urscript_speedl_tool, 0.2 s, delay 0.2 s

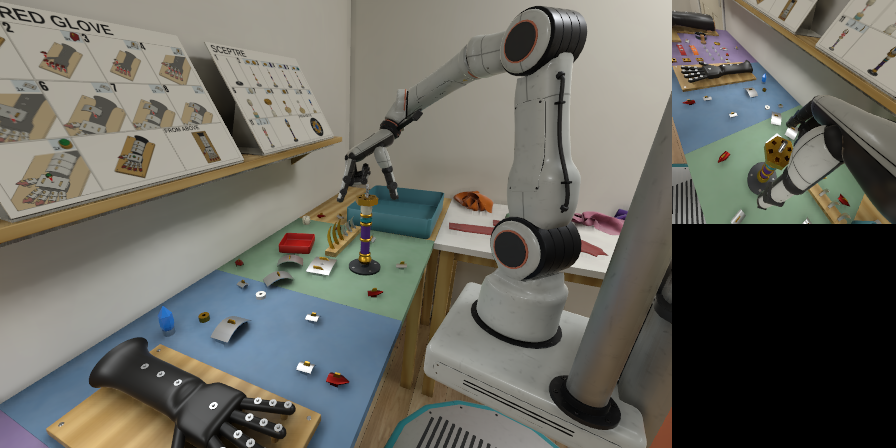R 88 265 881, 4 96 -27, -99 0 -14, 97, tips 21 -15 175, 21 144 178, 9 62 105, -14 57 93, -31 56 82. Base. Camera 1281, 0 37 93, 100 0 0

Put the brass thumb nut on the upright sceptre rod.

speedl(in_tool([-0.048, 0.004, -0.024, 0.00, 0.00, 0.00]), a=5)
rq_move(95)
set_thumb([-0.001, 0.060, 0.012])
set_index([0.000, -0.052, 0.012])
set_middle([0.000, 0.000, 0.000])
set_ring([0.000, 0.000, 0.000])
set_little([0.000, 0.000, 0.000])
set_base([0.000, 0.000, 0.00])
